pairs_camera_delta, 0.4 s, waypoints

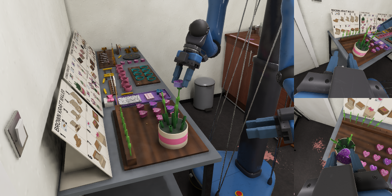R 133 -63 895, -33 94 8, -69 -30 66, 42. L 302 90 638, -86 19 48, 35 -47 81, 30. Base. Camera 660, -6 -88 -48

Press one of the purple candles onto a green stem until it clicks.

R: position x=-1 y=+7 z=+4 grip=-10 | L: position x=+0 y=+0 z=-1 rotation rx=+0.0 ry=+0.4 rz=+0.2 | base forward=+0 left=+0 turn_left=+0.0
